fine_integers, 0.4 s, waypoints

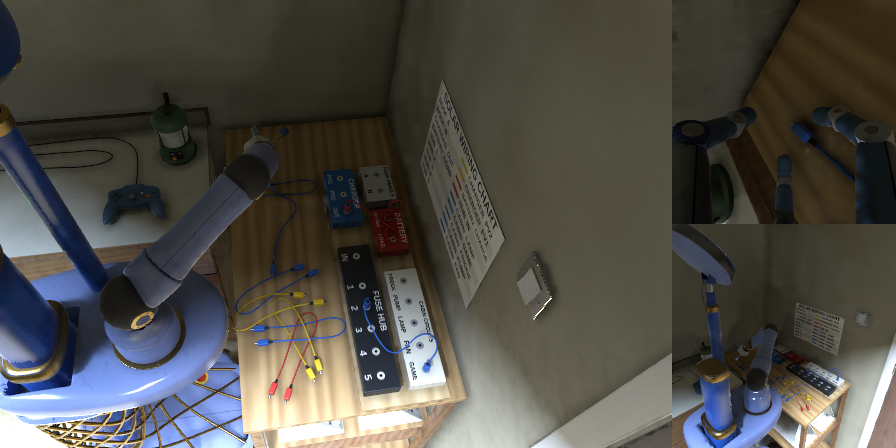R 338 608 829, -6 72 -69, 6 -69 -73, 65, tips 0 -40 147, 35 20 146, -35 21 147. Base. Camera 350 -536 2098, 12 55 -83, 99 -15 4
33813,60786,82911,-23280,-1008,357,6496,0,-4023,14656,3505,2040,14641,-3497,2072,14666,0,0,0

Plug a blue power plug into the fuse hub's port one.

33838,60663,81666,-22952,-1166,474,3991,0,-2622,14658,2389,1374,14644,-2327,1368,14669,6,6,0
